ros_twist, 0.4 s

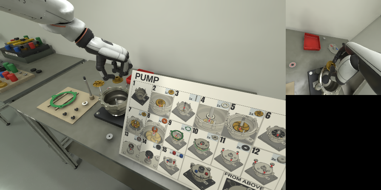R 593 -5 1020, 1 0 -100, 53 -85 0, 6, tips 25 47 155, 25 84 156, 9 64 89, -15 61 80, -31 59 72. Camera 136 -216 1321, 76 17 -63, 18 -98 -5

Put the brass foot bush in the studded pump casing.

twist: {linear: {x: -0.115, y: 0.000, z: -0.034}, angular: {x: -0.02, y: 0.00, z: -0.07}}
gripper: {position: 0.000}
thumb: {thumb_x: 0.000, thumb_y: 0.000, thumb_z: 0.000}
index: {index_x: 0.000, index_y: 0.000, index_z: 0.000}
middle: {middle_x: 0.000, middle_y: 0.000, middle_z: 0.000}
ring: {ring_x: 0.000, ring_y: 0.000, ring_z: 0.000}
little: {little_x: 0.000, little_y: 0.000, little_z: 0.000}
